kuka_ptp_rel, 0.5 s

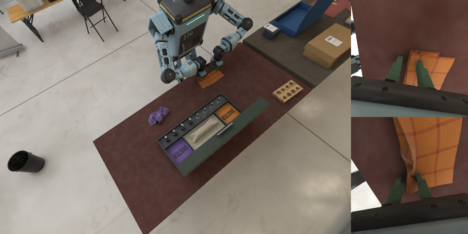R joints 71 30 -95 118 -125 85 4, 300 -89 819, 0 0 -100, 100 -5 0, 30. L joints 77 30 -101 117 58 -80 -2, 309 94 819, 0 0 -100, 100 -5 0, 30. Torso joints 495. Base. Camera 1022 -785 2036, -41 21 -89, 60 79 -9

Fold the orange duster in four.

R: PTP_REL {A1 -1.19, A2 0.05, A3 -0.93, A4 4.65, A5 -1.93, A6 2.34, A7 4.29}
L: PTP_REL {A1 -0.45, A2 0.71, A3 -1.36, A4 5.19, A5 -2.06, A6 -1.52, A7 4.51}
